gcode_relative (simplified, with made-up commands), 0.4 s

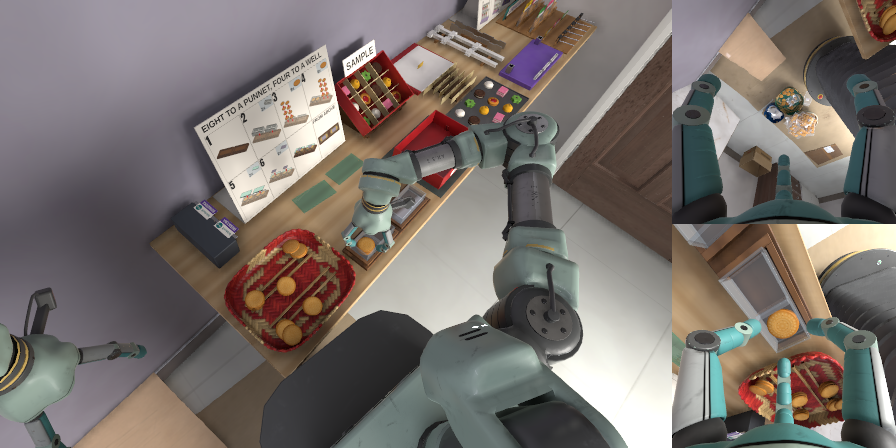R 396 -282 69, 0 0 -100, -64 76 0, 59, tips 0 -38 146, 33 19 147, -32 19 147. L 378 303 294, 0 0 -100, 0 -100 0, 142, tips 0 82 147, 71 -41 147, -71 -41 147. Base. Camera 109 100 873, 38 -37 -85, -63 -77 5

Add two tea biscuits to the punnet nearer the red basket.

T1 G91 G1 X2.9 Y32.8 Z4.7 A-0.9 B-1.8 C10.0 S59.5
